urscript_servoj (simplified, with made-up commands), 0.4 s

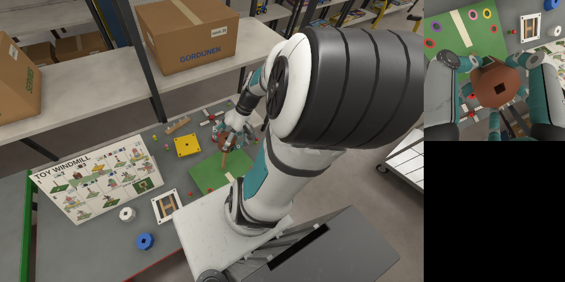R joints 33 -5 138 19 64 -69, 324 -82 296, -6 38 -92, 90 41 11, 68, tips 0 -43 145, 40 -14 146, 24 34 146, -24 33 145, -41 -13 145. Torso joints 734. Base. Camera 3 154 888, 49 -25 -83, -46 -89 0
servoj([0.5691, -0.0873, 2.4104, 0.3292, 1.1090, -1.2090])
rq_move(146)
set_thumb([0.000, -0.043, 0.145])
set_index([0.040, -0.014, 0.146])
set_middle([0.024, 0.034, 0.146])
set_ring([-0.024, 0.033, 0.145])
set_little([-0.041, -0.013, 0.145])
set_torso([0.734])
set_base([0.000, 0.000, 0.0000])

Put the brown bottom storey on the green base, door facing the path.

servoj([0.5684, -0.0451, 2.4274, 0.3400, 1.0532, -1.2304])
rq_move(170)
set_thumb([0.000, -0.036, 0.143])
set_index([0.033, -0.009, 0.144])
set_middle([0.022, 0.026, 0.144])
set_ring([-0.021, 0.025, 0.143])
set_little([-0.031, -0.010, 0.143])
set_base([0.000, 0.000, 0.0001])
